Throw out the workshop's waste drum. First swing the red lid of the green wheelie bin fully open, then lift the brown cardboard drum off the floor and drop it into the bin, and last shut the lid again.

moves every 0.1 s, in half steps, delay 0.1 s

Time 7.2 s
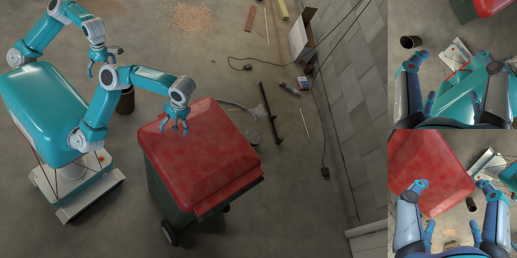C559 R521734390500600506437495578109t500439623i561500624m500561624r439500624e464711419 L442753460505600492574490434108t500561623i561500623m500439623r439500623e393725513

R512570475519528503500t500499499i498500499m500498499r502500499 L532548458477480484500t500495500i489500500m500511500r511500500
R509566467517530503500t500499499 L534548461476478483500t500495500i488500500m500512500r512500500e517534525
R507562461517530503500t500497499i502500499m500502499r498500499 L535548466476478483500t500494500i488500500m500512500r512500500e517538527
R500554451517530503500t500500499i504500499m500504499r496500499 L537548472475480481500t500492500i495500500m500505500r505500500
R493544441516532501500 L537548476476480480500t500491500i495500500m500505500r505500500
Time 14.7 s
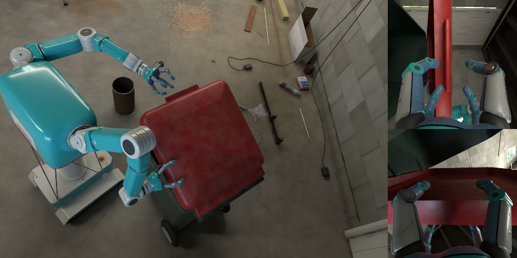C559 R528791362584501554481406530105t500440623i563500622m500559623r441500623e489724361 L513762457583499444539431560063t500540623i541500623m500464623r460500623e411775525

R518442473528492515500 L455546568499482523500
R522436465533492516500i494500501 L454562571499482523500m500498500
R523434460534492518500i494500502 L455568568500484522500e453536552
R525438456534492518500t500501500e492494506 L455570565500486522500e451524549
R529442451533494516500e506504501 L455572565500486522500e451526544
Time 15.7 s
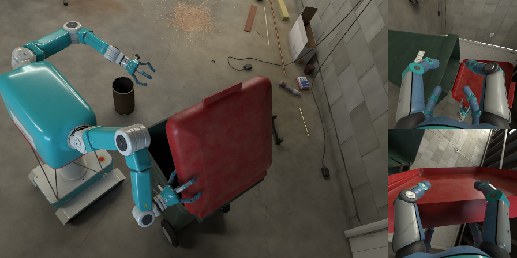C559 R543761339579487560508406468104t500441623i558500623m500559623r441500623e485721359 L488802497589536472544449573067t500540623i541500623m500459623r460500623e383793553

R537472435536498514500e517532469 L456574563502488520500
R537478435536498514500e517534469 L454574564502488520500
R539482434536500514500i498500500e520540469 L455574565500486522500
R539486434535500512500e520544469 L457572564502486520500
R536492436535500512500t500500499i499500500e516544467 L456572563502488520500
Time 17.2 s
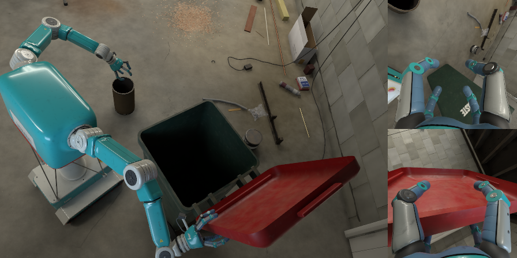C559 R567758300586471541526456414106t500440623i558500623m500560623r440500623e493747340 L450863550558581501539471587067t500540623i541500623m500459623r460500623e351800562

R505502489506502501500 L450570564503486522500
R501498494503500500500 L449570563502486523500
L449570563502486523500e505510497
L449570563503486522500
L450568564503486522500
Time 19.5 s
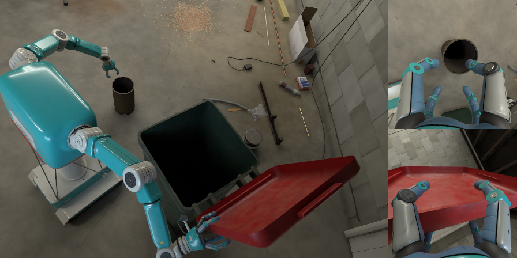C559 R568758299587470540526459412105t500440623i559500623m500559623r440500623e493748339 L420908587510598517525481595067t500540623i541500623m500459623r460500623e359815556

L499502498
Re503508505 L497508500e498512501
R499496498e506514508 L497516500e497522502
Re505518511 L499522498e495530503
Re505522511 L500524500e495534503
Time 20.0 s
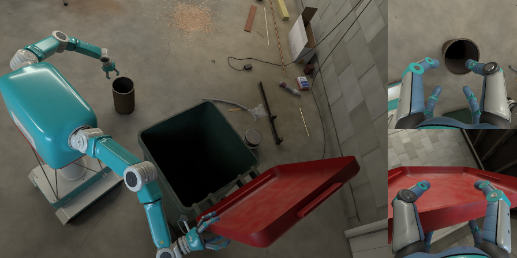C559 R568758299587471540526459412105t500440623i559500623m500559623r440500623e494750340 L419911587510598517525481595067t500540623i541500623m500459623r460500623e358817556

Re506526513 L499530498e493540505
Re508530514 L500532500e495544506
Re508534514 L499536498e495546506
Re508534511 L500538500500500500500e495546506
Re508536511 L498538501e495548506
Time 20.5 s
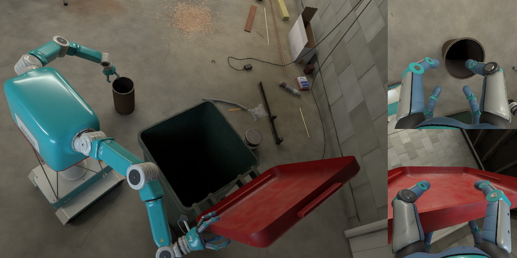C559 R568758299587471540526459413105t500440623i559500623m500559623r440500623e496759343 L419923586510598517525481595067t500540623i541500623m500459623r460500623e357831558

Re508538511 L500536500e495546506
Re507538510 L500536500e495546506
R499498498e506538508 L500532500e493544507
Re506538505 L500530500e491542509
R499500498e506534505 L500524500e492538506
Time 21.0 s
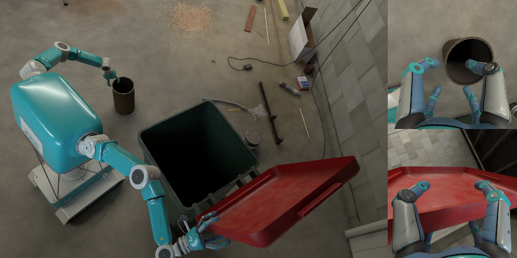C559 R568758299587471540526459412105t500440623i559500623m500559623r440500623e498768345 L419932586510598517525481595067t500540623i541500623m500459623r460500623e355841559

Re505526504 L500518500e494532502
Re502518503 L500512500e496524501
R500500500 L500508500e496520501
L500502500502500499500e496512498
R499498498 Le498506497
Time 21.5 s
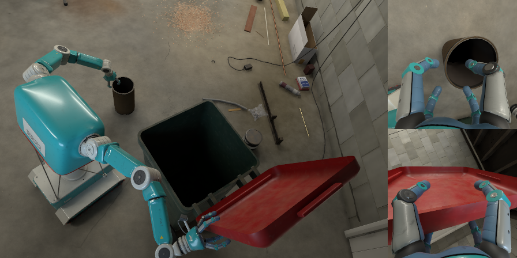C559 R568759299587470540526460412105t500440623i559500623m500559623r440500623e499775346 L420937587510598517525481595067t500540623i541500623m500459623r460500623e353849560

hold
hold
L500498500
Lt500497500i497500500m500503500r503500500
L501508494t500489500i488500500m500512500r512500500
L501522487t500488500i488500500
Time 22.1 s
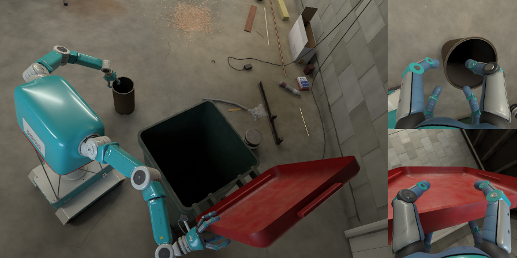C559 R568758299587470540526460412105t500440623i559500623m500559623r440500623e499774346 L420936587510598518525480595065t500539623i540500623m500460623r461500623e353850559

L501542487t500497499i495500499m500504499r504500499
L500560490t500488496i482500494m500517494r517500494
L500576493t500498500i497500499m500503499r503500499
L500580497t500488497i483500495m500517495r517500495
L500572500t500503502i504500503m500496503r496500503
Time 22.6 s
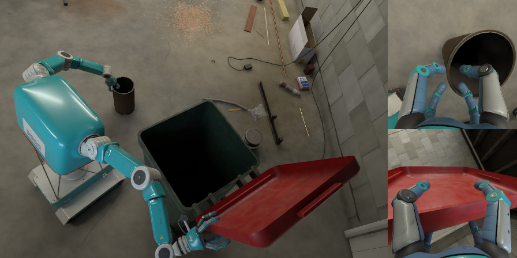C559 R568758299587470540526459412105t500440623i559500623m500559623r440500623e499774346 L420952584510598517525481595036t500526621i524500621m500476621r476500621e361860552

L500558500500500500500t500497499i495500499m500505499r505500499
L500540500t500505502i508500503m500492503r492500503
L500524500
L500512500
hold
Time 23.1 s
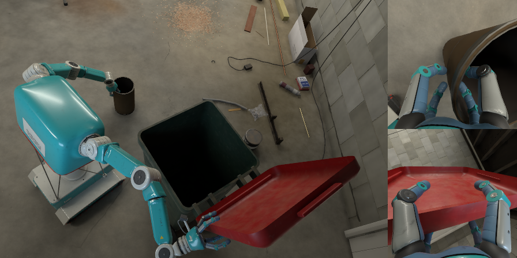C559 R568759299587470540526459412105t500440623i559500623m500559623r440500623e499774346 L420965584510598517525481595037t500526622i524500622m500475622r476500622e369865545

hold
hold
Lt500496500i495500500m500504500r504500500
hold
Lm500504500r505500500
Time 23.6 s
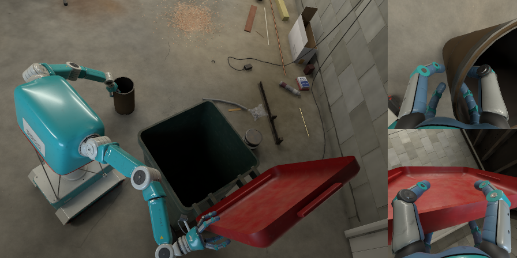C559 R568759299587470540526459412105t500440623i559500623m500559623r440500623e499774346 L420966584510598517525481595041t500527623i527500623m500473623r473500623e369865544

Lt500496500i495500500m500504500r505500500
Lt500496500i495500500m500504500r505500500
Li495500500m500504500r505500500
Lt500496500i495500500m500505500r505500500
Lt500496500i495500500m500504500r505500500
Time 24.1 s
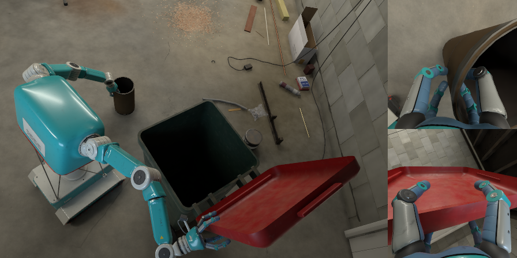C559 R568759299587470540526459412105t500440623i559500623m500559623r440500623e499774346 L420966584510598517525481595027t500520623i519500623m500479623r481500623e369865545

Lt500496500i499500500m500505500r505500500
Lt500496501m500505500r505500500
Lt500496501m500499500r505500500
Lt500496500m500499500r505500500
Lt500494500r505500500
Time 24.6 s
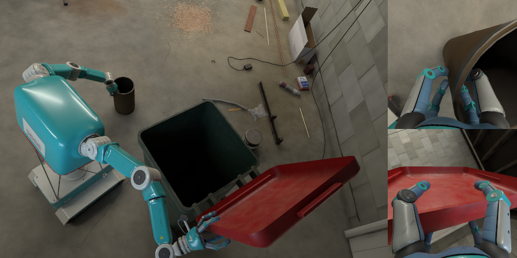C559 R568759299587470540526459412105t500440623i559500623m500559623r440500623e499774346 L420966584510598517525481595019t500515624i518500623m500483624r487500623e369865545

Lt500494500r505500500
Lt500495500r506500500
Lt500494500r506500500
Lt500495499i499500499m500502499r504500499
Lt500496497i494500497m500506497r506500496
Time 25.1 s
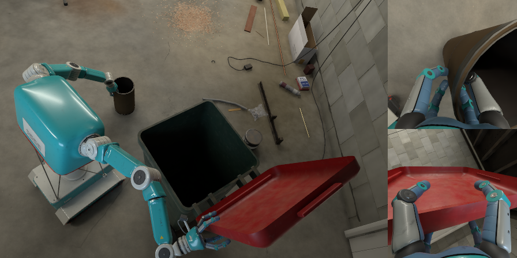C559 R568759299587470540526459412105t500440623i559500623m500559623r440500623e499774346 L420966584510598517525481595013t500508624i518500623m500481624r493500625e369865545

hold
Lt500490493i485500493m500516493r515500490
Lt500483488i477500486m500524486r524500481
Lt500481486i475500483m500526483r528500477
Li476500485m500525484
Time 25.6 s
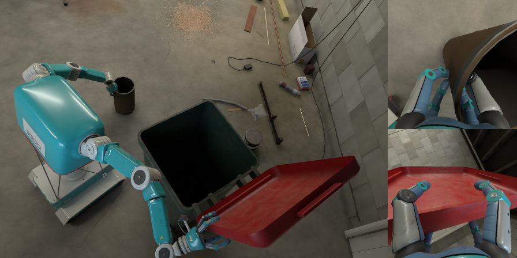C559 R568759299587470540526459412105t500440623i559500623m500559623r440500623e499774346 L420966584510598517525481595008t500507623i513500621m500486622r494500623e369865544

Lr527500478
hold
hold
R498494497 L501490502
R495480496e496482498 L502474503e500482500
R494464495502500499500e492460496 L503456505503500498500e504462492
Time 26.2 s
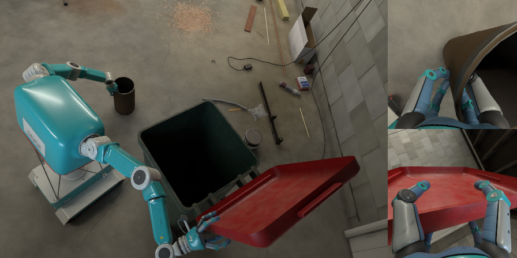C559 R568758299587470540526460412105t500440623i559500623m500559623r440500623e499774346 L420965584509598517525481595007t500506622i513500622m500486622r494500623e369865545

R495450496e489448495 L502442503t500479484i474500481m499527480r530500474e503452490
R498448497e489446495 L499440498t500477482i471500478m499530477r533500470e494450495
R500448500e490448497 L497446500t500474479i468500474m499533474r535500466e497454492
R501452502e492448499 L497456500500500497500m499533473e509458484
R502462506r507500501e493450500 L498470497m499533473r534500467e532466465
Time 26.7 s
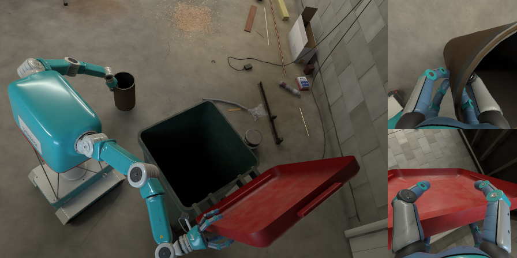C559 R568745298587470539526460412105t500440623i559500623m500559623r435500622e496762345 L420951585510598518525480595006t500506622i513500621m500486622r494500623e370853543

R502478506r509500502e497464502 L498486497m499532474e553480451
R502492506r511500502e498486501 Lm499532474e537494469
Rr512500502e500500503 Lt499475479m498532474e508504494
R498492504500498500500r512500502 L501498504t499475479i469501474m498532474e501504504
Rr512500502 Lt499475479i469501474m498532474e502502503
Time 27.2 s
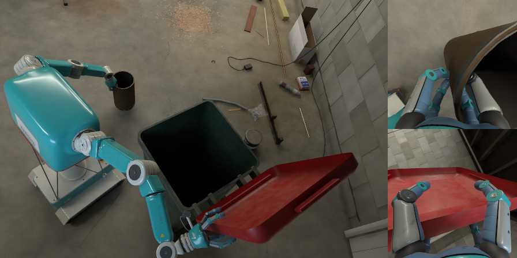C559 R568742298587470539526460412105t500440623i559500623m500559623r437500622e495754345 L420949584510598517525481595006t500506622i512500621m500487622r494500623e378848535

Lt499475479i469501474m498532474r534501467e500502503
Rr512500502 Lt499475479i469501474m498532474r534501467e500502503
Rr513500502 Lt499475479i469501474m498532474r534501467e498502504
R500494500500498500500 L502490503502502496500t499475479i469501474m498532474r534501467e480502517
R504498495498496501500r513500502 L501484502501508494500t499474479i469501474m498532474r534501467e454500535
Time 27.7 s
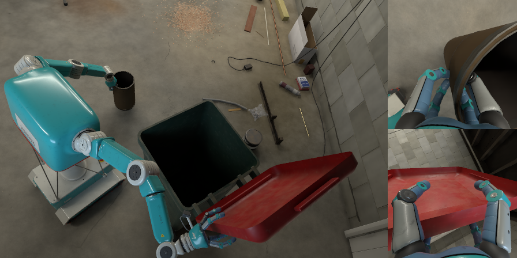C559 R569743298587471539526460412105t500440623i559500623m500559623r440500623e495755344 L420948584510598518526480595006t500506622i512500621m500486622r494500623e377848536

R504510492498492504500 L497476502501512494500t499474478i469501474m498532474r534501467e439494545
R504524492497490507500 L494468499500518493500t499474478i469501474m498532474r534501467e436490548
R503538498496490508500r505500501 L494458499500524490500t499474478i469501474m497532474r534501467e431482548
R498546504496490508500r501500500 L494448499501528487500t499474478i469501474m497532474r534501467e432476545
R496542508497492507500r499500500 L492440499501532487500t499474478i469501474m497532474r534501467e431472544
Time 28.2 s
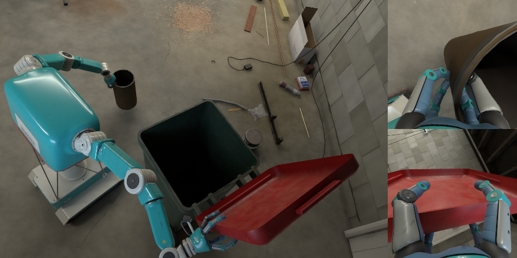C559 R570751298585478547536458417105t500441623i559500623m500559623r449500624e494762338 L419940584519597515542479588006t500506622i512500621m500487622r494500623e359843548

R494532509496494505500r497500500 L490434497498536487500t499474478i469501474m497532474r534501467e432468538
R496522508r496500500 L490428492498536487500t499474478i469501474m497532474r534501467
R496514505500498503500r496500500 L489422491498536487500t499474478i469501474m497532474r534501467
Rr496500499 L488416486497536485500t499474478i469501475m497532474r534501467
R499500498r496500499 L489410484495536486500t499474478i469501475m497532474r534501467
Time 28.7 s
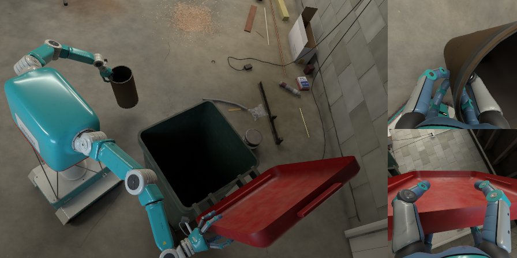C559 R569757300584482550539458418105t500441623i559500623m500559623r445500624e494762339 L417923582531595505565475572006t500506622i512500621m500487622r494500623e345835555

R499498498 L491402480496536488500t499474478i469501475m497532474r534501467
L493394476496536488500t499474478i469501475m497532474r534501467
L497390471496532488500t499474478i469501475m497532474r534501467
L500390468495528489500t499474478i469501475m497532474r534501467
L503392466494526492500t499474478i469501475m497532474r534501467
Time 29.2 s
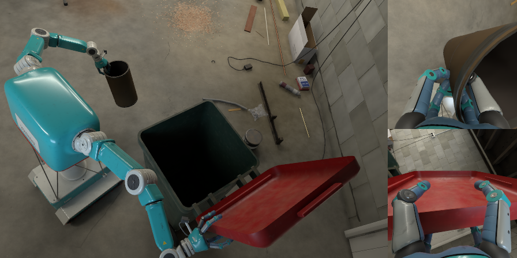C559 R569757300584482550540458418105t500441623i559500623m500559623r441500623e494762339 L415893575539591490583470547006t500506622i512500621m500487622r494500623e330818561

L505392465494522492500t498474478i469501476m496532475r534501468
L508392463496520491500t498474478i469501476m496532475r534501468
L511394460497518492500t498474478i469502476m496532475r534501468
L513394459495516493500t498474478i470502476m496532475r534501468
L516394460495516493500t498474478i470502476m496532475r534501468
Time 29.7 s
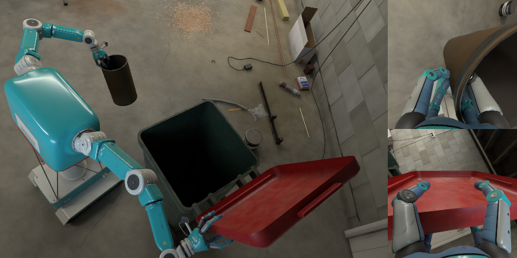C559 R569757300584482550540458418105t500441623i559500623m500559623r441500623e494762339 L418868565541589481588467533006t500506622i512500621m500487622r494500623e326807563

L517396459495514493500t498474478i470502476m496531475r534501468
L518398456497512495500t498474477i470502476m496531474r534501467
L519398455497512495500t498474477i470502476m496531474r534501467
L522398455497512495500t498474478i470502477m496531475r534501468
L524400454495510496500t498474477i470502476m496531475r534501467
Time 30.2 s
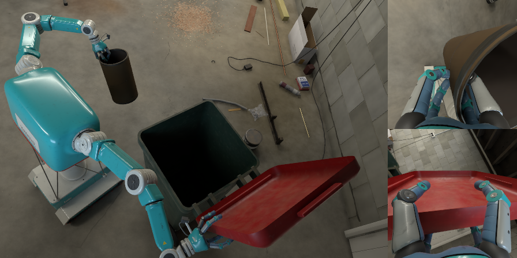C559 R569757300584482550540458418105t500441623i559500623m500559623r441500623e494762339 L423840554540588474591465522006t500506622i512500621m500487622r494500623e328798564

L526402453495510496500t498474477i470502476m496531475r534502467
L526402453497510495500t498474478i470502477m496531475r534502468e542468505
L527402452497508495500t498474477i470502477m496531475r534502467e544468503
L529402451497506495500t498474477i470502477m496531475r534502467e547466501
L530402449495506493500t498474477i470502477m496531475r534502467e555464498
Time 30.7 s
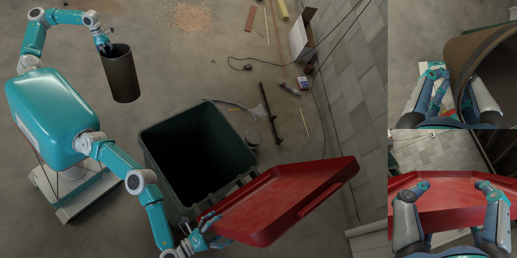C559 R569757300584482550540458418105t500441623i559500623m500559623r441500623e494763339 L430814541539587469592464515006t500506622i512500621m500486622r494500623e339789566

L532404448497506495500t498474477i470502477m496531475r534502467e554464497
L532408448497506495500t498474477i471502477m496531475r534502467
L534408447495506496500t498474477i471502477m495531475r534502467
L534406444495504496500t498474477i471502477m495531475r534502467
L536408443497504495500t498474477i471502477m495531475r534502467
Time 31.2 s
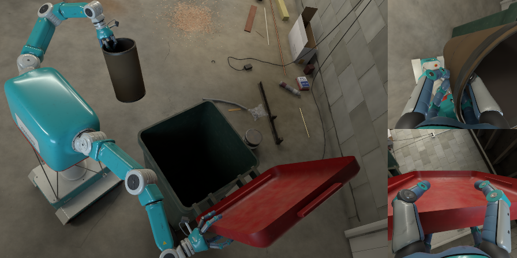C559 R569757300584482550540458418105t500441623i559500623m500559623r441500623e494762339 L440789526539585465592462510006t500506622i512500621m500486622r494500623e356778564

L538410442497504495500t498474477i471502477m495531475r534502467
L539414441497504495500t498474477i471502478m495531476r534502468
L541414440t498473477i471502478m495531476r534502468
L542416439497502495500t498474477i471502478m495531476r534502468
L543418436497502495500t498473477i471502478m495531476r534502468
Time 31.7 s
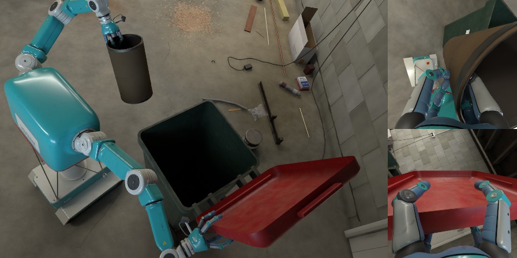C559 R569757300584482550540458418105t500441623i559500623m500559623r441500623e494762339 L451766510539584463592461508006t500506622i512500621m500487622r494500623e374764555

L545422435497502495500t498473477i471502478m495531476r534502468
L547424431497502495500t498473477i471502479m495531476r534502468
L550430428497500495500t498473477i471502479m495531476r534502468
L550434426495500493500t498473477i471502479m495531476r534502468
L553442422495500493500t498473477i471502479m495531476r534502468
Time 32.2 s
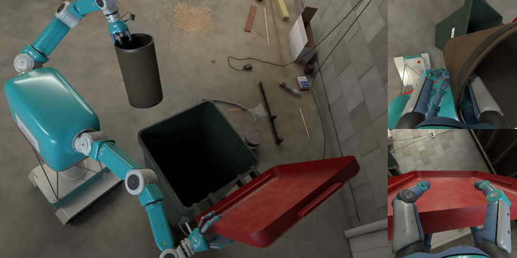C559 R569757300584482550540458418105t500441623i559500623m500559623r441500623e494762339 L465747491540583461591459507006t500506622i512500621m500487622r494500623e391749536

L556452419495498493500t498473477i472502479m495531476r534502468
L560468414494496492500t498473477i472502479m495531476r534502468
L561484413494496492500t498473477i472502479m495531476r534502468
L558510415493496490500t498473477i472502479m494531476r534502468
L553532419493494490500t498473476i472502479m494531476r534502467
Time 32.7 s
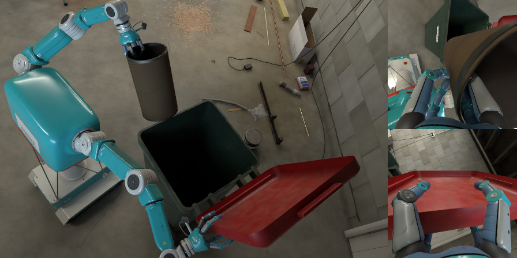C559 R569758300584482550540458418105t500441623i559500623m500559623r441500623e494762339 L482740466545580459589455510006t500506622i512500621m500487622r494500623e404742506

L546554429493494490500t498473476i472502479m494530476r534502467
L537572438494494487500t498473476i472502479m494530476r534502467
L529584448494494487500t498473476i472503479m494530476r534502467
L523592460494494487500t498473476i472503479m494530476r534502467
L518598466494496487500t498473476i472503479m494530476r534502467e510542542
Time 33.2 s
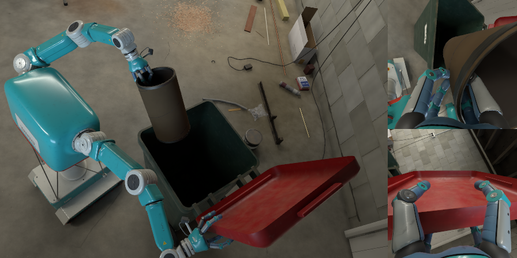C559 R569757300584482550540458419105t500441623i559500623m500559623r441500623e494762339 L492759450553575460585449516006t500506622i512500621m500486622r494500623e409749506

L514600471494496487500t498473476i472503479m494530476r534502467e508540539
L510600476494496485500t498473477i472503480m494530477r534502468e508542536
L508600477496496483500t497473476i472503480m494530477r534502468e509544530
L509590481496496483500t497473476i473503480m494530477r534502468e508536521
L509574481495496482500t497473476i473503480m494530477r534502468e506526513
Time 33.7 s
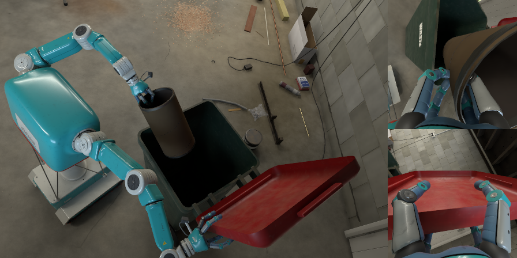C559 R569757300584482550540458419105t500441623i559500623m500559623r441500623e494762339 L497790442563566461577439521006t500506622i512500621m500486622r494500623e413762515

L507552485496498483500t497473476i473503480m494530477r534502468
L506532488498500487500t497473476i473503480m494530477r534502468
L505512494498500490500t497473476i473503481m494530477r534502468
Lt497473476i473503481m494530477r534502468
Lt497473476i473503481m493530477r534502468
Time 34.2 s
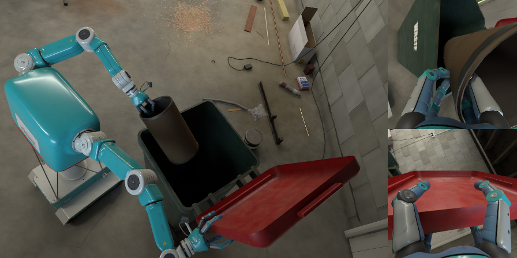C559 R569757300584482550540458418105t500441623i559500623m500559623r441500623e494762339 L499799440569560461571433523006t500506622i512500621m500486622r494500623e414765515

L498494501496500498500t497473476i473503481m493530477r534502468
Lt497473476i473503481m493530477r534502468
L500496500497500500500t498476480i477502484m495527480r530502473
Lt499489493i489501495m497512494r515501491
Lt500501500i501500500m500499500r499500500
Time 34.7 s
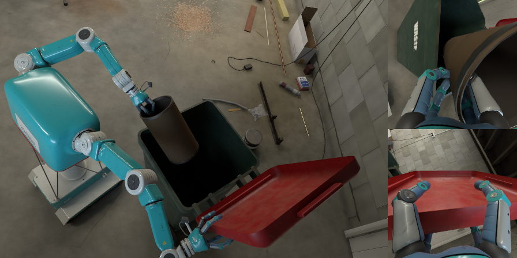C559 R569757300584482550540458419105t500441623i559500623m500559623r441500623e494762339 L499799440568561460572434523007t500506622i512500621m500486622r494500623e414766515

Lt500502500i502500500m500498500r498500500
Lt500503500i504500500m500497500r498500500
Lt500503499i504500500m500499499r497500499
Lt500513500i511500500m500496498r485500499
Lt500524499i522500500m500489497r474500498
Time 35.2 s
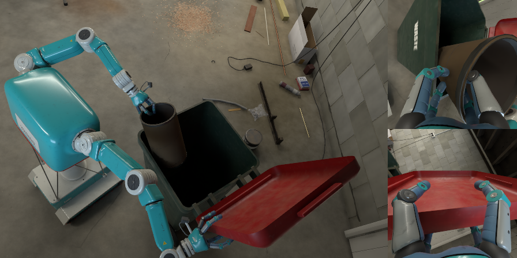C559 R569757300584482550540458418105t500441623i559500623m500559623r441500623e494762339 L499799440569561460572434523025t500512622i518500622m500473624r489500623e414766515

Lt500532498i528500500m500478497r463500497
Lt500527498i520500500m500480499r474500499
Lt500512501i509500501m500490501r488500501
Lt500501502i500500501m500501501
Lr502500502
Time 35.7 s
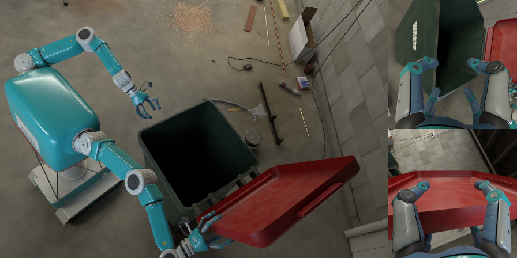C559 R569757300584482550540458419105t500441623i559500623m500559623r441500623e494762339 L499798440569560459571434524074t500543622i542500623m500456623r457500622e414766516

Li498500500
hold
L500496500
hold
hold
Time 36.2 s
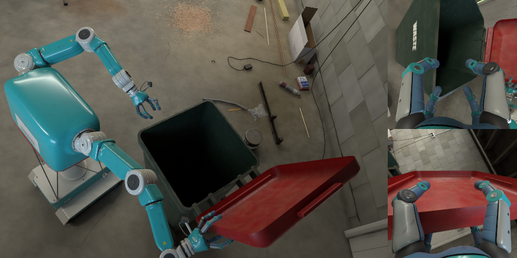C559 R569757300584482550540458419105t500441623i559500623m500559623r441500623e494762339 L499798440569560459571434524069t500541623i540500623m500459623r459500623e414766516

L497496500
hold
L499496498
R499500498 L499490498502500499500e503506500
Re497484495 L499480498e504510502
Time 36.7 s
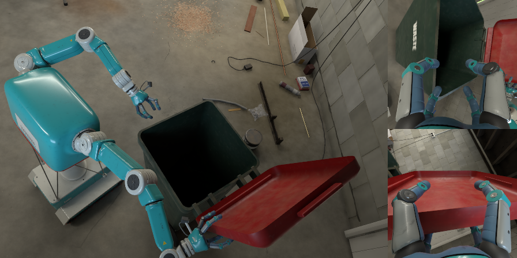C559 R569758300584482550540458418105t500441623i559500623m500559623r441500623e494762339 L499797440569560460571433523069t500541623i540500623m500459623r459500623e414766516

Re494476495 L499472498e503506500
Re494470495 L498468497e502498499
Re494468492 L499464498e500492497
Re493468490 L500462500e500488497
R499498498e493472490 L499468498e500490497
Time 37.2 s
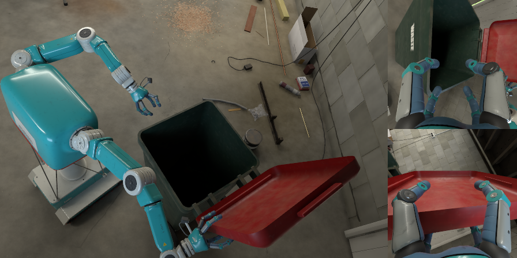C559 R569758300584482550540458418105t500441623i559500623m500559623r441500623e493754337 L499789440570560460571433523069t500541623i540500623m500459623r459500623e415765515

R499496498e494476492 L499474498e500494497
Re497484495 L500478500e500500497
Le502510499
L500496500
hold
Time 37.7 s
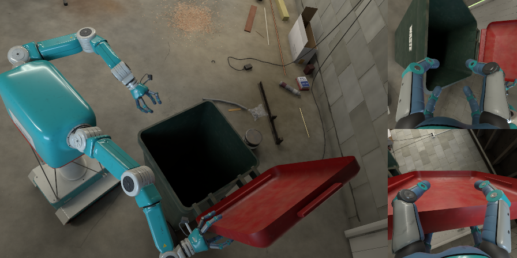C559 R569757300584482551540458419105t500441623i559500623m500559623r441500623e492750335 L499785440569560460571433523069t500541623i540500623m500459623r459500623e415765515

hold
hold
R495494506496500498500 L497498500498498497500
R489490515492500496500 L494498502494494492500
R483488524488500494500 L493500507491492487500
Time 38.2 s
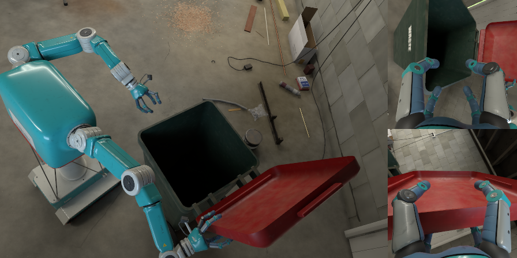C559 R568757301584482551539455420105t500441623i559500623m500559623r440500623e492748337 L498785440572557460568432526069t500541623i540500623m500459623r459500623e415766516

R477486533483498490500 L492502510486492480500
R469482546478498486500 L492502520484490477500
R463482555472498485500 L496500529480490475500
R458486561469498483500m500497501r502500500 L503496539479492473500
R455492565467498481500 L510492549481494472500
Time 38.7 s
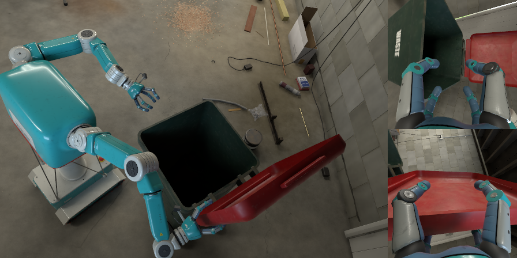C559 R560755313582484555532434432107t500441623i559500623m500561623r440500623e494737348 L498785447585534460550425543068t500541623i540500623m500459623r459500623e411780525

R457498567467500481500r503500500e500458552 L518482561479498473500
R457504567467500481500m500497501e484452540 L527474567477504474500e472548534
R455510565466500482500e476452532 L532464560478510479500e478518528
R458514561466500482500m500497501e476458529 L533454548479514483500e487488519
R458522559467500484500m500499500r500500501e482466527 L527452528482514488500e497464510
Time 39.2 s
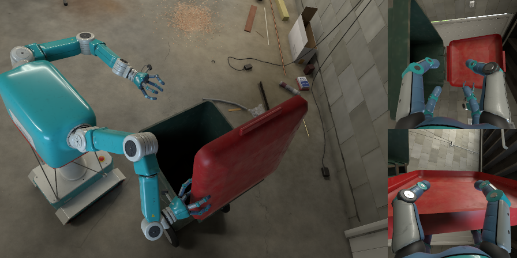C559 R549756330580487558520414454104t500441623i559500623m500558624r442500623e492726358 L505778461588508453537426556068t500541623i540500623m500459623r459500623e405789532

R460528558467500484500m500501499r499500500e487474526 L520454511485514493500
R461532556467500481500e490482524 L512462499489512495500
R463536552467502481500e495488521 L507476495493508497500
R465540551467502481500m500501500e500494517 L502488496
R466544548467502481500i498500500e505498514
